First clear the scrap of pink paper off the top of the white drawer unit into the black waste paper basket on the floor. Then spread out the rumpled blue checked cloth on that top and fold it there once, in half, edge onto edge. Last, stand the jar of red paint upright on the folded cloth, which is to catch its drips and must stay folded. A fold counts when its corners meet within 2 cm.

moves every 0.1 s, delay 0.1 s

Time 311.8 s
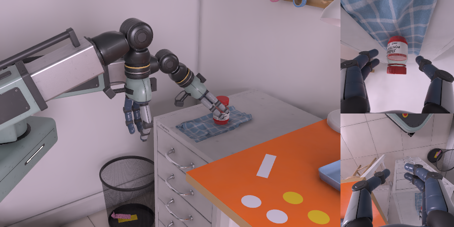C526 R482614471500600500454500589029t500476645i512523646m488523647e461561460 L538632549567571523467500595080t500549645i512452647m488452647e475591527

L480444493
L482446493
L485454494
L488465495
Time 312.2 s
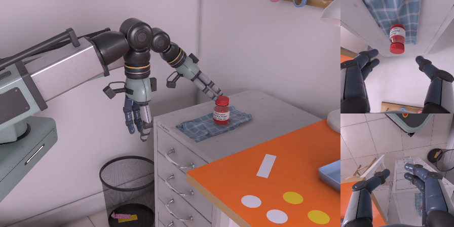C526 R482614471500600500454500589029t500476645i512523646m488523647e461561460 L532615547566571523467500595080t500549645i512452647m488452647e469578525

L492477497
hold
hold
hold
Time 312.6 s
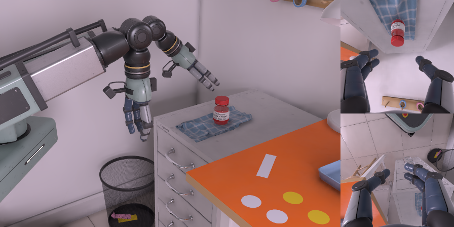C526 R482614471500600500454500589029t500476645i512523646m488523647e461561460 L529608546566571523467500595080t500549645i512452647m488452647e466572524

hold
hold
hold
hold
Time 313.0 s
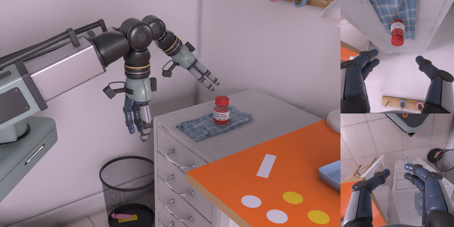C526 R482614471500600500454500589029t500476645i512523646m488523647e461561460 L529608546566571523467500595080t500549645i512452647m488452647e466571524

hold
hold
hold
hold
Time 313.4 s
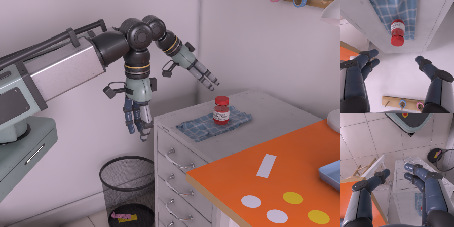C526 R482614471500600500454500589029t500476645i512523646m488523647e461561460 L529608546566571523467500595080t500549645i512452647m488452647e466571524

done
